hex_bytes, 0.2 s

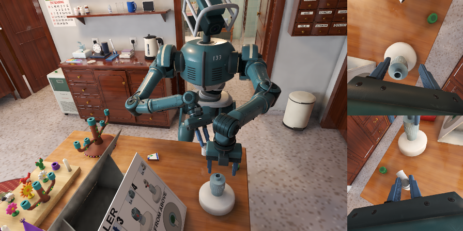R 92 614 698, 23 74 -63, -94 -1 -35, 20. L 129 589 518, 0 100 6, 98 1 -19, 72. Base. Camera 723, -4 55 83, 100 7 0

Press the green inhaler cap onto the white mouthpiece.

9639ED7B88EE804701FFF9618C681E87A9123B0663800800800
